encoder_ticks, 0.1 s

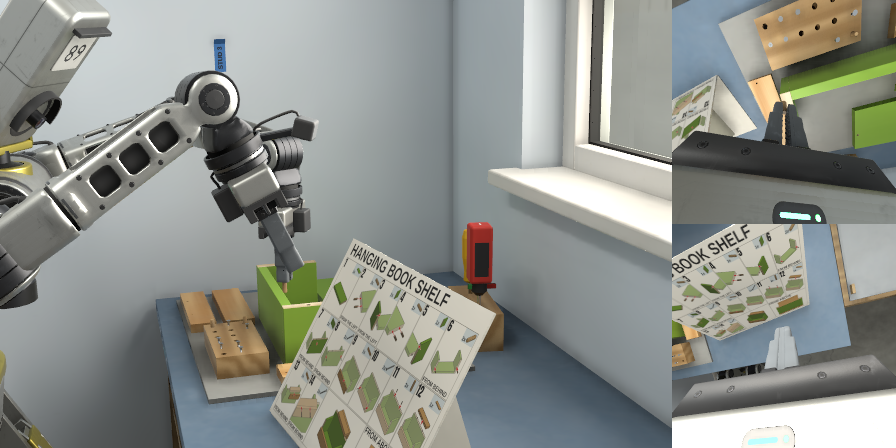R joints 136 83 -103 95 -87 98 11, 417 -480 332, 42 0 -91, 0 -100 0, 0. L joints 108 9 -106 75 111 -83 33, 484 8 178, -1 0 -100, 48 88 0, 6. Torso joints 357. Base. Camera 246 -1538 613, 20 95 -22, 98 -21 -3
3596,2998,877,3126,1060,3163,2174,0,3275,2156,845,2905,3307,1105,2427,6,357,0,0,2048

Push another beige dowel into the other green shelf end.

3596,2998,877,3127,1060,3163,2174,0,3256,2116,825,2788,3313,1103,2349,0,357,0,0,2048
